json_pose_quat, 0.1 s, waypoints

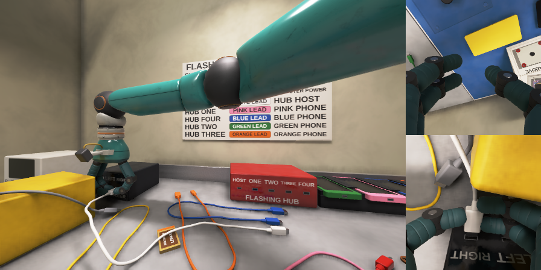R 605 29 34, 2 0 -100, 52 86 1, 10, tips 0 -15 129, 12 11 129, -12 13 131. L 336 436 235, 19 9 -98, -44 90 0, 24, tips 0 21 146, 12 -20 147, -12 -20 147. Base. Head -25 0. Camera 181 -38 191, 91 -42 0, -42 -91 0
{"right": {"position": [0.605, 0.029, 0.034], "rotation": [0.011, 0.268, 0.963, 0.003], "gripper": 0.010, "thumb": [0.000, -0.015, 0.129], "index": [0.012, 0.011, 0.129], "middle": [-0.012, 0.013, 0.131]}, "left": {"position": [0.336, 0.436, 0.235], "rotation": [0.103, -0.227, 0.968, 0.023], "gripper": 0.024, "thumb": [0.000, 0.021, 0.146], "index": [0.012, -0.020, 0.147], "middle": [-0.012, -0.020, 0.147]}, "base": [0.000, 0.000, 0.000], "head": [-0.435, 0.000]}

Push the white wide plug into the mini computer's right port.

{"right": {"position": [0.608, 0.028, 0.034], "rotation": [0.016, 0.263, 0.965, -0.001], "gripper": 0.000, "thumb": [0.000, -0.009, 0.125], "index": [0.012, 0.008, 0.128], "middle": [-0.012, 0.007, 0.128]}, "left": {"index": [0.012, -0.019, 0.147]}, "head": [-0.440, 0.000]}
